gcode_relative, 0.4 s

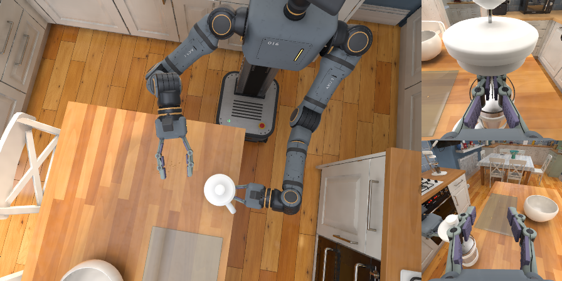R 595 -270 1337, 93 24 -26, 25 -97 0, 58. L 625 -140 1147, -1 -97 -26, -100 1 0, 4. Camera 625 -173 2062, -17 -3 -98, -16 99 0

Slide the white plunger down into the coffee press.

T2 G91 G1 X-0.6 Y-0.6 Z-6.6 A0.0 B0.0 C0.0 S0.0
